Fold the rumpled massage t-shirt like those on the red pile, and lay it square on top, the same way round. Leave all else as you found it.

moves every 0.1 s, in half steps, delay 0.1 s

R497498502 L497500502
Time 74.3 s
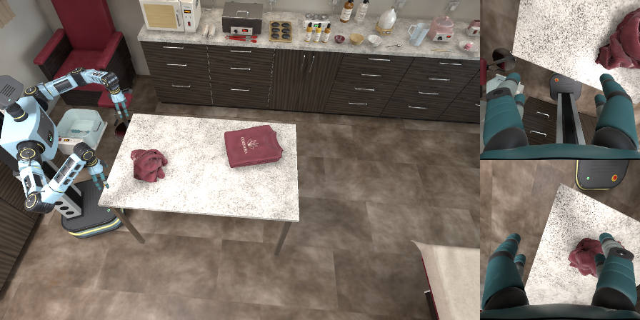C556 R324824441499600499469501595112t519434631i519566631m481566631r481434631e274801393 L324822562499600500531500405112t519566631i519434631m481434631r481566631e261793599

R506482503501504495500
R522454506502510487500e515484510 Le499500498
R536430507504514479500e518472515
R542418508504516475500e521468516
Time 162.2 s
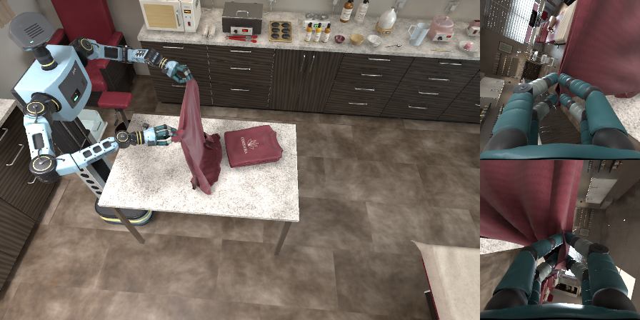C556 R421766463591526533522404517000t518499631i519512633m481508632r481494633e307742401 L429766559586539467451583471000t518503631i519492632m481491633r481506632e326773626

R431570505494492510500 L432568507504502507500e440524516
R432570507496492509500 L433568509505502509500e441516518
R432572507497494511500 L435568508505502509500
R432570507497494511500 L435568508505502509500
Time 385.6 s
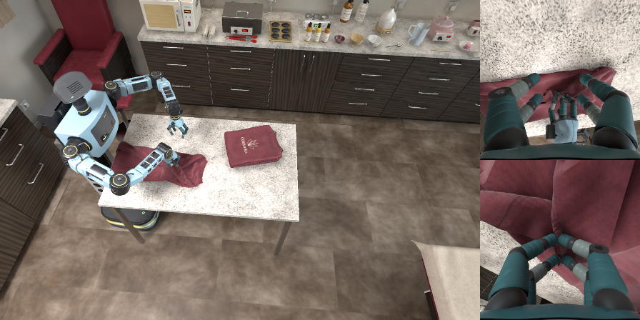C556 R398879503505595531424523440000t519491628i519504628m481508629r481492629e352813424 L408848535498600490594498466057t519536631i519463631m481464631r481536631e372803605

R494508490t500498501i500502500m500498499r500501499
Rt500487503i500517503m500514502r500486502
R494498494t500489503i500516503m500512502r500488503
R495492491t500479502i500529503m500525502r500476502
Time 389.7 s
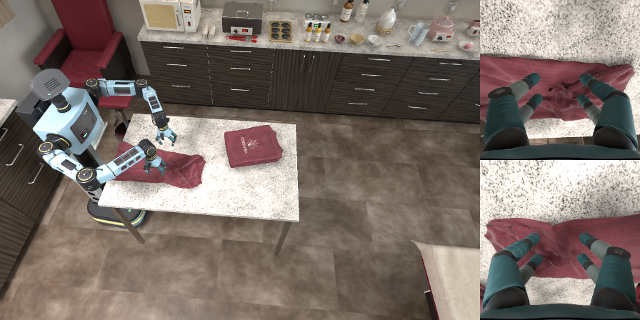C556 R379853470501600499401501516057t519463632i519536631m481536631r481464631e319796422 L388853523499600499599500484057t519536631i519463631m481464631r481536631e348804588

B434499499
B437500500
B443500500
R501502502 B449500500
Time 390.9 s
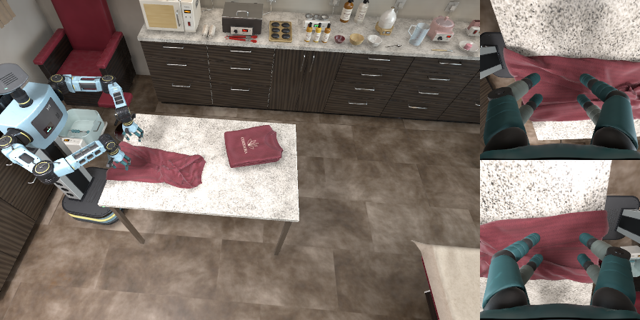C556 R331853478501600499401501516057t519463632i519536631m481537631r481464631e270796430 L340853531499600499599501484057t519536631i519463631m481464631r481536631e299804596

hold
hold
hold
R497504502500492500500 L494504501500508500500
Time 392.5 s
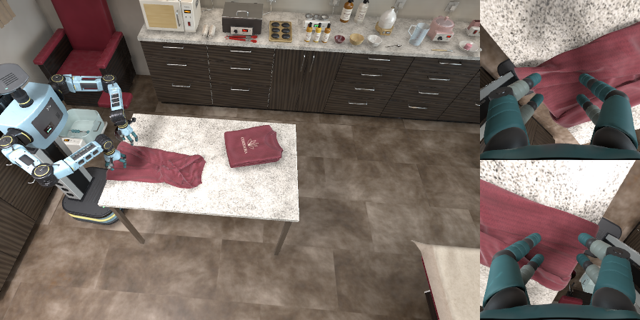C556 R321860482501600498406501466053t519465632i519534631m481535631r481465631e268799428 L329859531499600501579501438054t519535631i519465631m481465631r481535631e298807600

R469520514499456503500t500501500i500499500m500499500r500501500 L467520498501544502500t500499500i500502500m500502500r500498500
R470520513498454501500t500504499i500494499m500494499r500506499 L465518499501544502500i500501500m500501500r500499500
R471520514500454500500t500501500i500501500m500501500r500499500 L465518499501546502500
R471520514500454500500 L466518501501546502500t500499500
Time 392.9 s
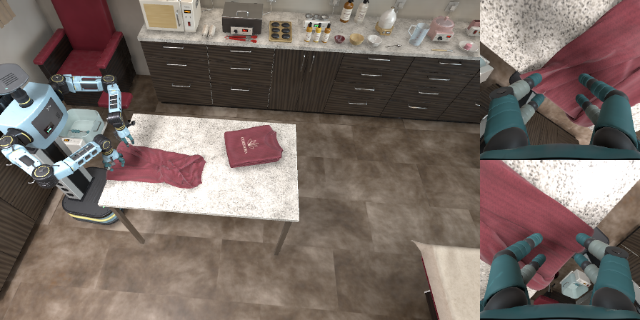C556 R316863485501600498418499443046t519468631i519530631m481531631r481469631e267800427 L324862530498600502560503420052t519534631i519466631m481467631r481534631e298808601

R470520513500456500500m500501500 L467518498501546502500i500501500m500502500r500498500
R470520513500456500500 L468518500501544502500m500501500r500499500
R470520513501456502500t500501500i500499500m500499500r500501500 L467518498501544502500
R471518514499456503500i500500501r500501500 L468518500501542502500t500496499i500506499m500506499r500494499
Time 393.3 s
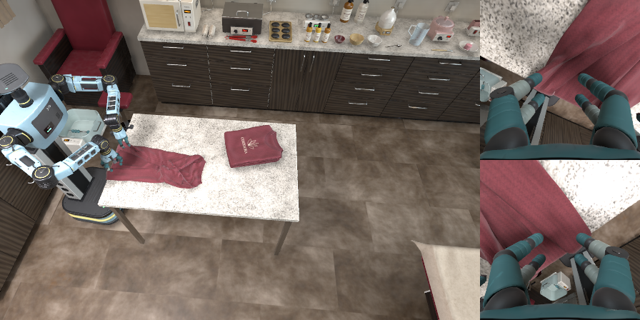C556 R312867487501600498435499424047t519468631i519532631m481532631r481468631e267801427 L319866530498600503537504407051t519534631i519467631m481467631r481533631e297809602

R473518513498458501500i500499500 L468518500501542502500t500499500i500501500m500501500r500499500
R475516512498460501500 L469518502501540502500t500496500i500506499m500506499r500494499
R476516510500462500500i500499500 L470518501501540502500t500500501i500499501m500498501r500502501
R476514510500464500500t500504499i500494499m500494499r500506499 L472514500500538500500m500498500
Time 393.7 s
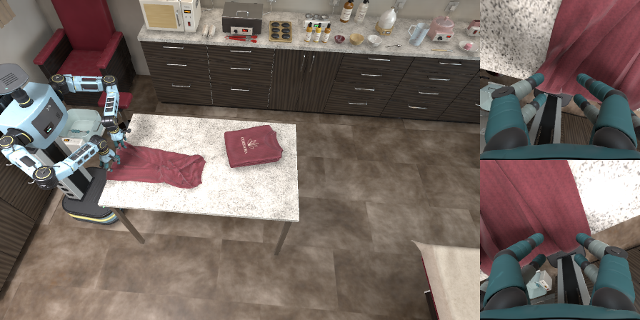C556 R307870489501600498456498410046t519469631i519531631m481531631r481469631e267802427 L314869530498600504514505401044t519531631i519470630m481471631r481529630e297810602

R477514509500466500500t499500500i500499500m500500501r500500501 L475512501500536500500
R477514509500468500500t500504500i500495500m500495500r500505500 L475512501500532500500
R480512509501470502500t500499501i500502501m500501501r500499501 L478512501501528502500r500500499
R483512507500474500500m500501500 L479512500501526502500
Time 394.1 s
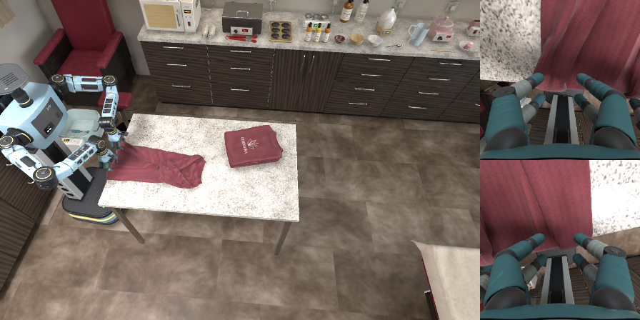C556 R304872490501600498474498403040t519471631i519527631m481528631r481472631e267803427 L310871529499600505493505400047t519532631i519469631m481468631r481532631e297811603

R485512506500476500500t500499500 L482512501501522502500
R489518504i500501500r500499500 L487518501500516500500
R493526504 L493526500r500500501
R497534502 L497536499
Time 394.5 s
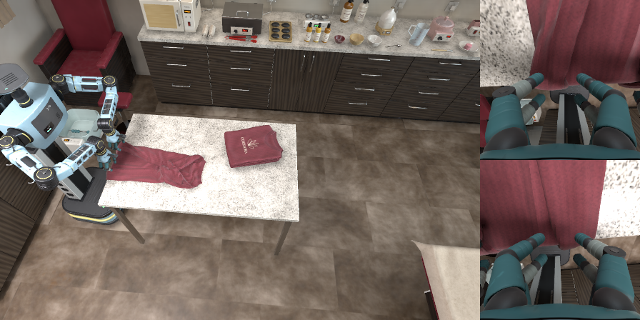C556 R302875491501600498486498401043t519471631i519529631m481530631r481471631e267805427 L307874529499600505481505402047t519532631i519469631m481468631r481531630e296812603

R498542501 L498542501
R497542499 L498542501
R498536501500500500500 L497536502
R498524501 L497524502
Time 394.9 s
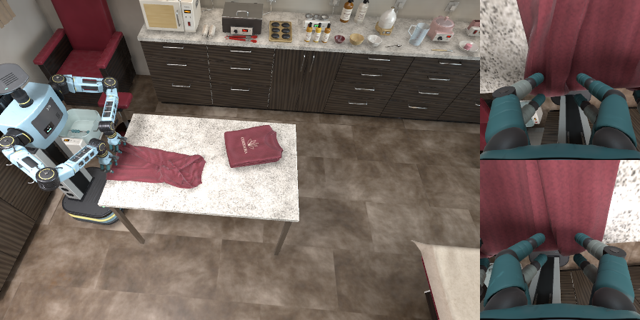C556 R302882492501600498487498401042t519471631i519529631m481530631r481471631e267808428 L307881529499600505480505402047t519532631i519469631m481468631r481531631e296815602

hold
hold
hold
hold
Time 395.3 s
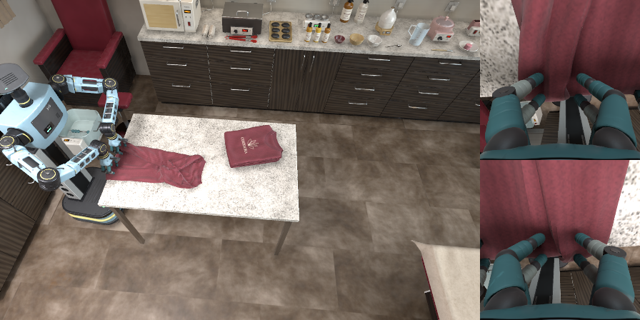C556 R302884492501600498487498401042t519471631i519529631m481530631r481471631e267808428 L307883529499600505480505402047t519532631i519469631m481468631r481531632e295815602

hold
R498500497m500499500r500501500 L499500503t500499500i500501500m500501501r500499500
R499500494t500507499i500488498m500489498r500512498 L501500506t500492498i500513497m500512498r500487497
R498500492t500516496i500476493m500476493r500524493 L501500509t500483495i500526492m500525493r500474492
R497500490t500524492i500466486m500466486r500535485e501490497 L501500509t500476492i500536486m500535486r500464485
R497500490t500521492i500470486m500470486r500530486e498494497 L501500509t500479493i500530487m500530487r500470487
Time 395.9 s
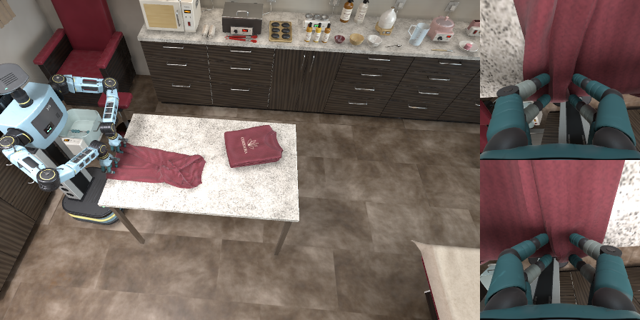C556 R302884491501600498487498401010t519485628i519511626m481511626r481490626e266808427 L308883530499600505480505402011t519516627i519489626m481488626r481511626e295815603

R498498492t500516494i500479490m500479490r500521490e497494495 L501498509t500484495i500520491m500521491r500479490
R498498492i500484493m500481491r500519491 L501500509t500488497i500515494m500519492r500481492
R498500492t500513496 L501500509t500488496r500481491
R498500492i500483492m500479490r500520490 L502500511t500487495i500517491m500520490r500479489
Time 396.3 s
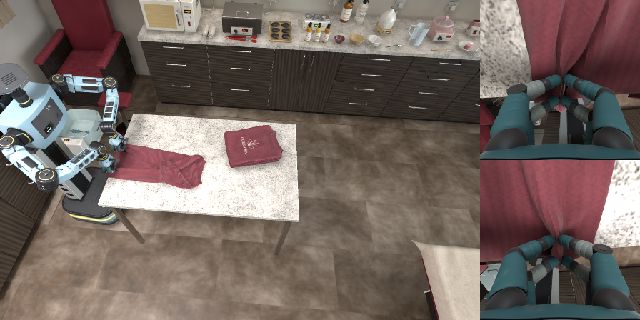C556 R301884489501600498487498401000t519489627i519505625m481509626r481493626e266807427 L308883531499600505480505402000t519511627i519495625m481491626r481508626e295815604

R498500492t500514494i500482490m500479489r500521488 L502500511t500485494i500518490m500521488r500478488
R498498492t500515493m500478488 L502500511m500522488
R498498492i500481489r500523487 L502500511i500519490r500477488
R499500494m500478487 Lt500485493i500520489r500477487
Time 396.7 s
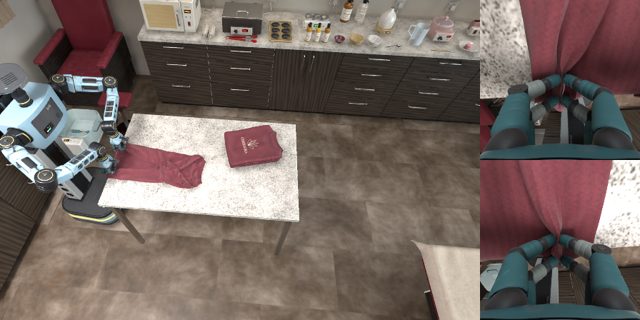C556 R301884488501600498487498401000t519489628i519505626m481508627r481492627e265807426 L308883533499600505480505402000t519511628i519494626m481491627r481508627e294815605

R498500497 Lm500523487
Rt500516493m500477487 Lt500484492r500476486
Li500520488
Ri500480489 Lm500524486
Ri500479488m500476486r500524486 Li500521488
Rt500516492
hold
L498500501
hold
R500498500t500517492 L498498501
R497490499502500499500 L498490501498500501500
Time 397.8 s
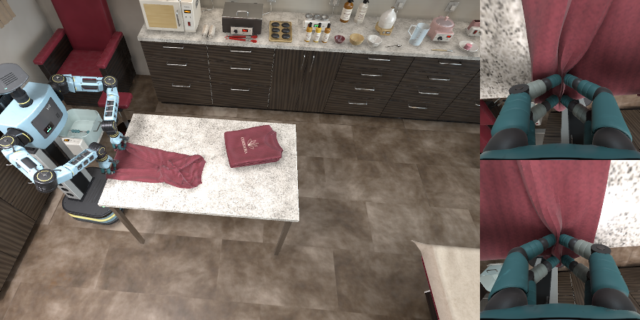C556 R301884487501600498487498401000t519490629i519505627m481508628r481493628e265807425 L309883534499600505480505402000t519511628i519495627m481491628r481508628e294814606

R497480499504500500500 L498480501496500500500
R497472499509500499500 L497470499491498501500
R498466501509500499500i500478487r500525485 L496464498489498502500
R498464504511502498500m500475485 L496462498488498500500
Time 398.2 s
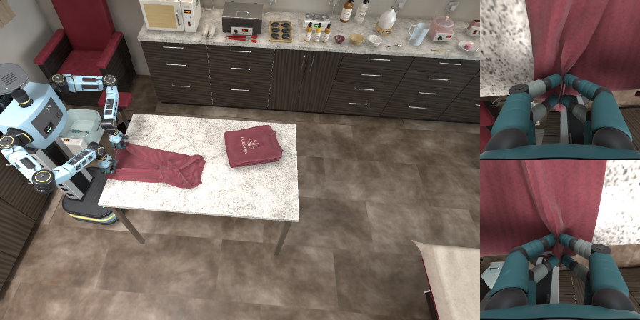C556 R301880487501600502487502401000t519490629i519506627m481508628r481493628e263805423 L308879534499600501481501402000t519511628i519495627m481491628r481508628e294813608

R498464504512502500500 L497464495487500501500t500483492
R496468509513502499500 L497466490487498501500
R496472514513502499500t500517491 L495470484485498502500
R496482521515502498500 L493478476485498502500r500475485
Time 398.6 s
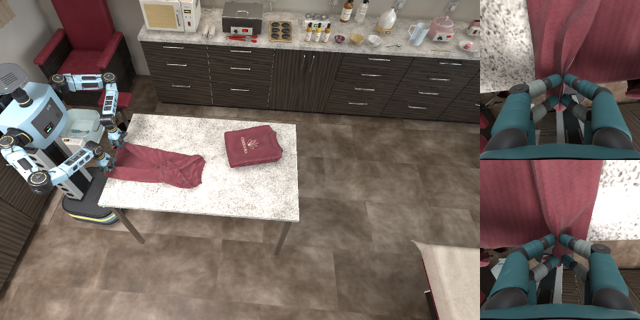C556 R301875488502600508486508401000t519490629i519505627m481508628r481493628e262804421 L308874532499600495482495402000t519511629i519495627m481491628r481508628e293812611

R495490528515502498500 L490488471485498502500
R496502533516500500500 L490502467485500502500
R496512533516500500500 L490512467485498502500
R496520525513502499500 L493520472485498502500
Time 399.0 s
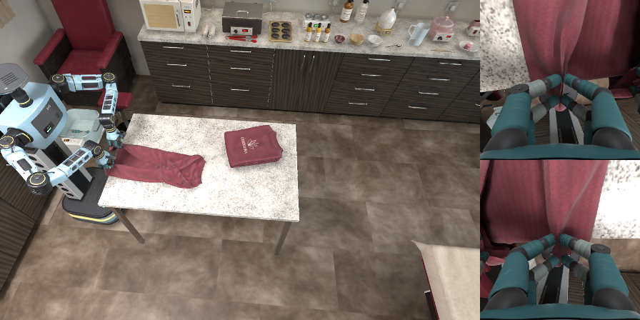C556 R301874493502599516485517403000t519490629i519505627m481508628r481493628e261805420 L307872527498599486483486403000t519511629i519495627m481491628r481508628e293812611

R495526519513502499500 L493526481485498502500
R494528510512502497500 L496530489485500502500
R495528503512502497500 L498530497487500501500
R497526499511502498500 L499528503488498500500
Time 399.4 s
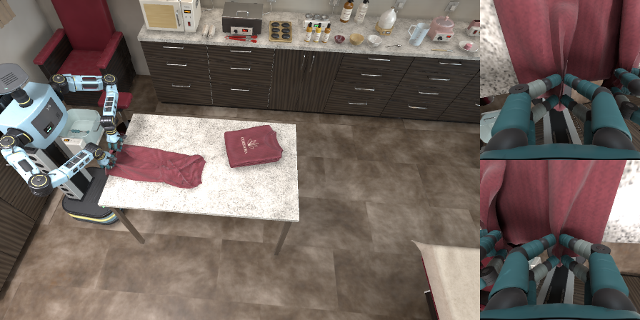C556 R300878496503597524484524404000t519490629i519505627m481508628r481492628e260808420 L306877524496597478484478404000t519511629i519495627m481491628r481508628e292815611

R498524497509500499500 L500524504491498501500
R498516497506500499500
L499508503496500500500m500524486
hold
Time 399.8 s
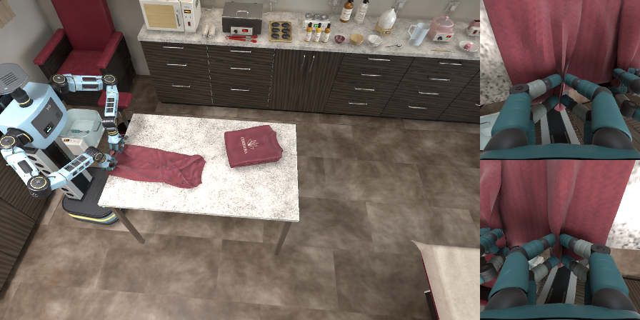C556 R300882496504596528484528405000t519490629i519505627m481508628r481492629e258810419 L306880524496596474484473405000t519511629i519495627m481491628r481508628e290817613

hold
hold
hold
R499502494 L499502503
R500504488 L500504507
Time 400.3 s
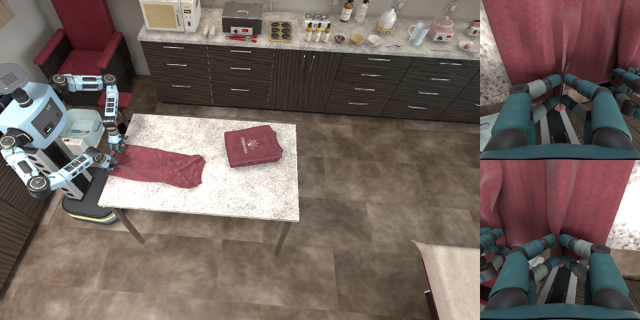C556 R300882496504596529484529406000t519490629i519505627m481508628r481492629e257810418 L306881524496596473484472405000t519511629i519495627m481491628r481508629e290818614

R500506484 L501506509
R500504484t500515493i500481489m500478488r500522487 L501504509t500485493i500519490m500522488r500477487
R499502487t500511496i500487494m500484493r500516492 L501502509t500488495i500514493m500517492r500482491
R497500490t500509496i500489495m500487494r500514493 Lt500489496i500512494m500515493r500484492
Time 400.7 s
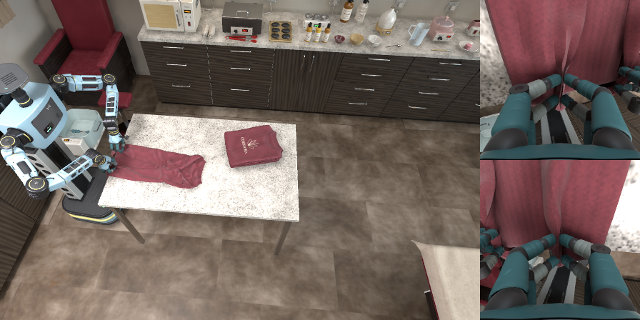C556 R301883493504596529484529406000t518490629i519506627m481508628r481492629e256810417 L307882526496596473484472405000t519511629i519495627m481492628r481508629e289818615

R497500495t500505498i500494498m500492497r500508496 L499500505t500494498i500507497m500509496r500490495
Rt500497500i500505501m500503500r500498500 Lt500502500i500496501m500498500r500501499
Rt500492501i500512503m500510502r500490502 Lt500508502i500488504m500490503r500510502
Rt500491501i500513503m500512502r500488502 Lt500509502i500486504m500489503r500511503
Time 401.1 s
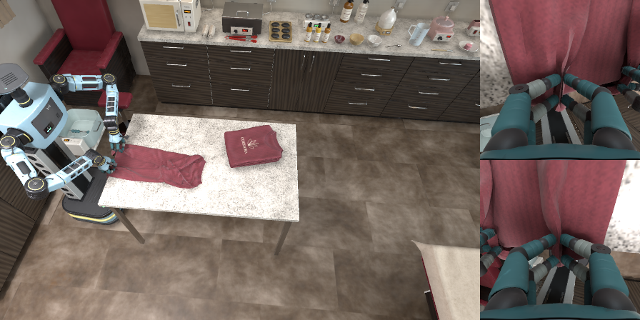C556 R300883492504596529484529406006t518487630i519509629m481510629r481490629e255810417 L307882526496596473484472405005t519513630i519491628m481490629r481510629e289818616

Rt500493502i500511503m500510502 Lm500490503r500510503
Rt500497501i500508502r500495501 Lt500503500i500494501m500495501r500505501
Ri500507502 Lm500496500
Rt500495500i500513501m500509501r500494500 Lt500505500i500493500m500491500r500505500
R499500498i500514501m500509501r500495500 Li500492500m500490500r500505500
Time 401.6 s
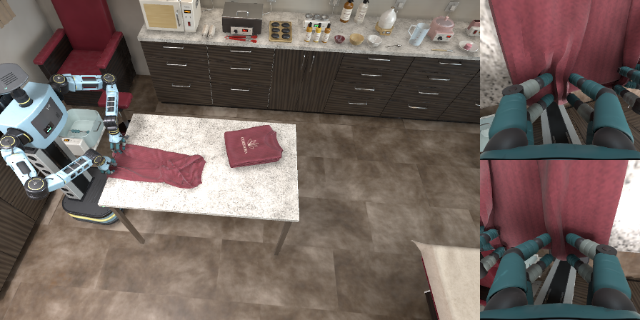C556 R300883493504596529484529406020t518480631i519516630m481519630r481481631e255810417 L307882526496596473484472405022t519520631i519482631m481482631r481519631e289818616

Ri500515501m500509501 L498498501i500491500m500490500
R499500498i500513502m500507501 Li500493500m500492501
R499500498t500494500i500518501m500511500r500494500 L498498501t500505500i500489500m500488501r500506500
R499496498i500518501m500511500r500494500 L498494501t500506500i500489500m500488501r500506500
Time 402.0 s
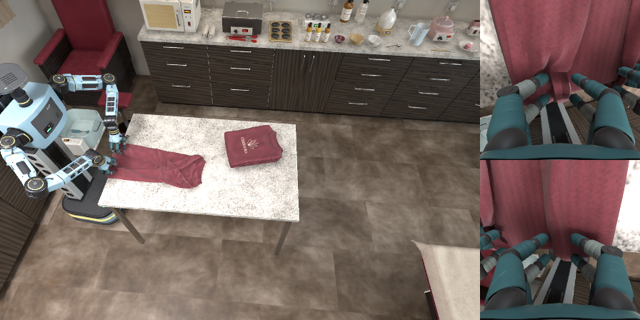C556 R300882493504596529484529406031t518476631i519523630m481526631r481476631e255810417 L307881526496596473484472405033t519524631i519475631m481475630r481524631e289817616

R498488497t500494500i500519501m500511500r500494500 L499488503t500506500i500489500m500487500r500506500
R498476492i500517501r500496500 L500474504i500491500m500489500r500504500
R499462491t500497500i500514500r500496500 L500458507t500503500i500493500m500491500r500504500
R501446490m500498500 L501444509i500500501m500499500
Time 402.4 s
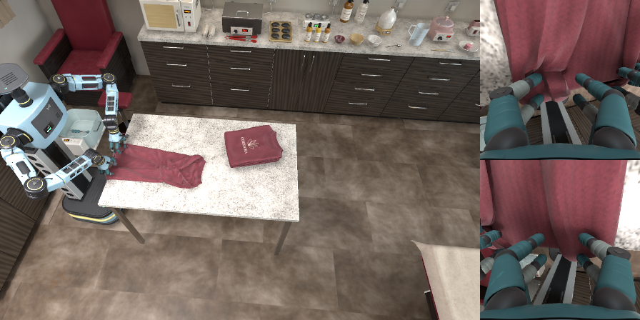C556 R300881492504596528484529406052t518469631i519538631m481536631r481470631e255809416 L307880527496596473484472405049t519530631i519465631m481464631r481530631e289817616

R504440491i500495500m500495500r500498500 L503442510i500504500m500504500
R505454493499506503500i500489500 L508456507501494502500m500506500
R509472495499514503500t500501500i500498501m500499500r500502500 L512474505503486501500t500501500
R513486495498522504500t500504499i500495500m500494499r500507499 L514486501504478502500i500502500
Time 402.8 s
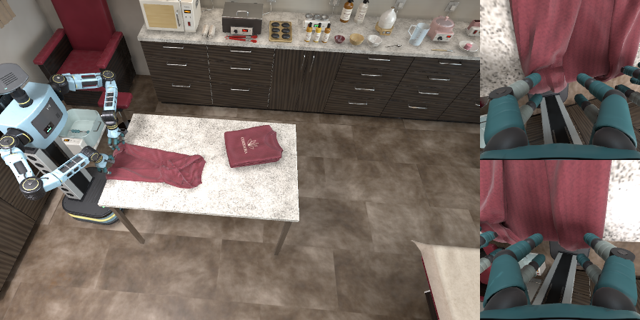C556 R301872490504596528483529406056t518468631i519540631m481534631r481468631e254806414 L308871528496596473485472405051t519532631i519465631m481464631r481532631e289813618

R516492495498526504500t500499500i500496500m500499500r500499500 L517490502504474502500
R516492495496528505500 L520492502505472504500
R518492494496530505500m500502500e510490506 L522492501505470504500t500501500r500501500
R519490493496532505500 L522492501505468504500
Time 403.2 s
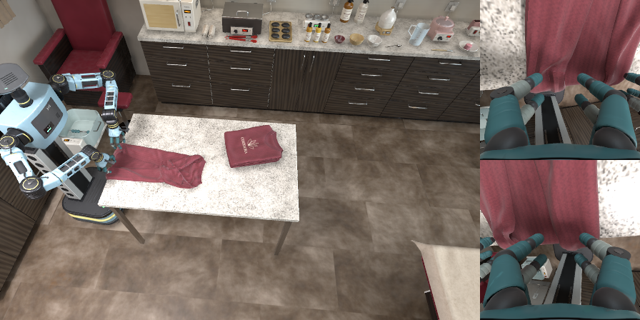C556 R304870489506596527470527409051t518468631i519535631m481532631r481469631e255805415 L311869529498597474499474403050t519533631i519467631m481466631r481532631e290813617

R523490491496536505500t500499500r500498500 L524490502506464503500i500499500e511490487
R523490491494538506500m500501500 L524488502506462503500r500501500
R526488492494540506500t500499500i500501500m500501500 L526488501507460505500t500501500m500499500r500501500
R526488492494540506500 L527488503506460506500
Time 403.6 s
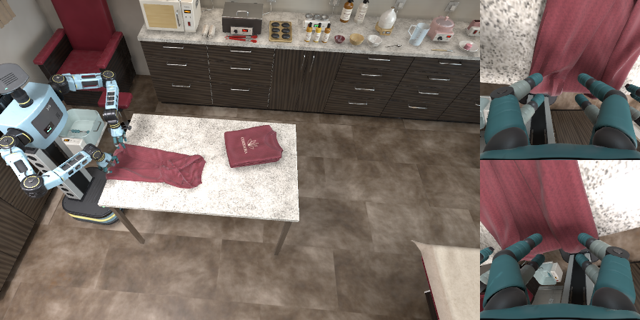C556 R308869488507597523451523416051t518467631i519534631m481533631r481467631e257804416 L315868529501597477519478404050t519533631i519467631m481466631r481533631e291811615

R527488491494542506500t500499500m500501500r500499500 L529488502506460506500i500499500r500501500
R527488491494542506500 L531488501506458503500r500501500
R528486493494544506500t500499500m500501500 L531488501507456505500t500501500i500499500m500499500
R527486491494544506500 L531488501507456505500r500501500
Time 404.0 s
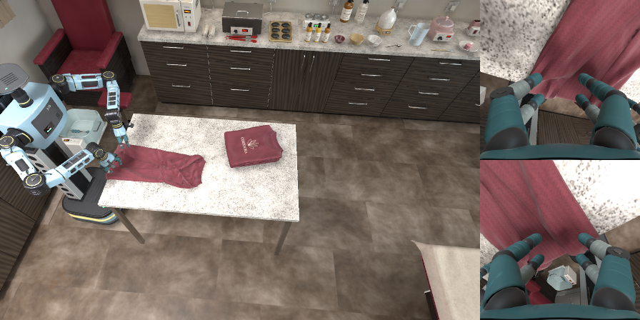C556 R313867486509598517430518431053t518466631i519534631m481534631r481466631e260803419 L321866530502598482544483412052t519534631i519466631m481466631r481534631e293810612

R527484491494544506500t500499500i500501500m500501500r500499500 L532488503507456505500i500499500r500502500
R529486490494544506500 L532488503506456503500
R530488492494544506500t500499500m500501500 L529488502506456503500t500501500i500499500m500499500
R529490490494544506500m500501500r500499500 L528488500507456505500
